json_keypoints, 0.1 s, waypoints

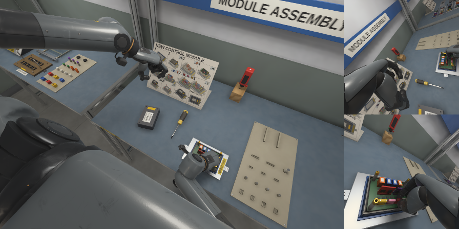R 393 -3 905, 7 -2 -100, 81 -58 7, 0, tips 15 40 122, 24 53 124, 6 45 64, -14 42 57. L 486 329 1225, 0 0 -100, -76 65 0, 16, tips 18 -24 108, 26 -69 109, 6 -44 75, -13 -40 67. Base. Head 29 56. Camera 110 35 1650, 49 27 -83, 48 -88 0
{"right": {"points": [384.7, -0.6, 1025.0, 384.8, 2.7, 904.7, 401.0, -9.0, 906.0], "thumb": [15.1, 40.1, 122.4], "index": [24.0, 53.2, 124.1], "middle": [5.6, 44.8, 63.6], "ring": [-13.5, 42.3, 56.8]}, "left": {"points": [486.4, 329.0, 1344.8, 472.2, 340.5, 1224.8, 500.0, 317.0, 1224.8], "thumb": [17.7, -23.7, 107.7], "index": [26.0, -69.2, 109.2], "middle": [5.6, -43.9, 74.7], "ring": [-13.1, -40.3, 66.9]}, "base": [0.0, 0.0, 0.000], "head": [0.505, 0.973]}

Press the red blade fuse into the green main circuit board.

{"right": {"points": [382.4, -0.8, 1024.1, 382.9, 1.8, 903.8, 399.0, -9.9, 905.2], "thumb": [14.8, 37.1, 122.7], "index": [24.1, 55.8, 124.5], "ring": [-13.3, 41.6, 57.5]}, "left": {"points": [488.3, 329.6, 1344.8, 473.9, 341.1, 1224.8, 501.8, 317.5, 1224.8], "thumb": [17.8, -23.3, 107.7], "index": [25.6, -68.6, 109.6], "middle": [5.6, -43.9, 74.8], "ring": [-13.2, -40.1, 66.1]}, "head": [0.503, 0.972]}
